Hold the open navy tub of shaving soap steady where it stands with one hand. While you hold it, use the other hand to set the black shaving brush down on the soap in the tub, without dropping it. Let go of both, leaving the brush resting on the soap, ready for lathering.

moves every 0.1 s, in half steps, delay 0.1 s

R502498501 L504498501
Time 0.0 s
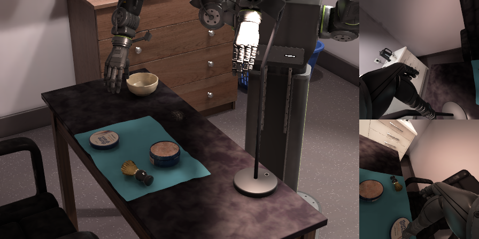C530 R455716676500600500472500404081t513490603i518589604m503590605r489590602l476588586e487614737 L542674618500600500528500596081t513510603i518411604m503411605r489410602l476412586e625623641

Lt500501500i500498500
Lt500507497i500492496m500495498r500498499
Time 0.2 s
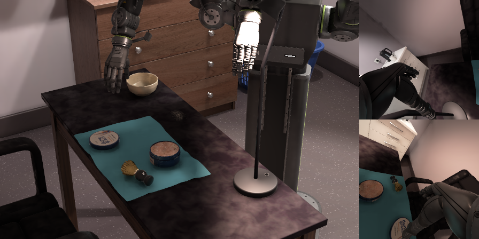C530 R455716676500600500472500404081t513490603i518589604m503590605r489590602l476588586e487614737 L542674618500600500528500596081t513510603i518411604m503411605r489410602l476412586e625623641

Lt500514493i500488493m500490494r500492496l500496497
Lt499517489i500483489m500483488r500486492l499491493
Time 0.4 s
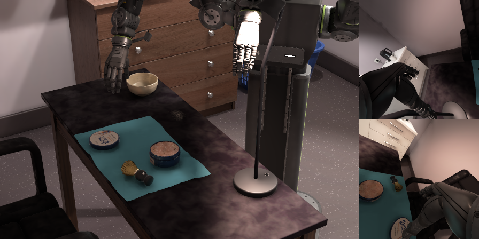C530 R455716676500600500472500404081t513490603i518589604m503590605r489590602l476588586e487614737 L542674618500600500528500596081t513514602i518408603m503408604r489409601l476412586e625623641

R503498503 Lt499514489i500485489m500487491r500485490l498485486
Li500489491m500491493r500491493l498487488
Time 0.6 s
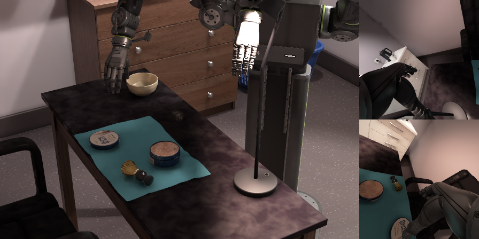C530 R455716676500600500472500404081t513490603i518589604m503590605r489590602l476588586e487614737 L542674618500600500528500596081t512526595i518398598m503397597r489399596l476408583e625623641

Lt501503496i500494494m500494496r500494495
Lt501501498i500497496r500495496
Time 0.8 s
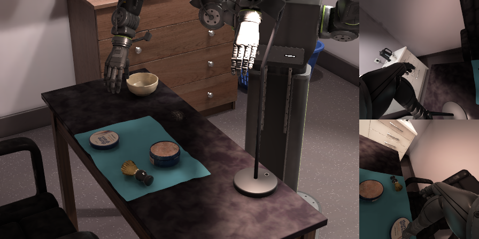C530 R455716676500600500472500404081t513490603i518589604m503590605r489590602l476588586e487614737 L542674618500600500528500596081t512531590i518392592m503392593r489393592l475399575e625623641

Ll499497496
Li500500499r500498498l499497496
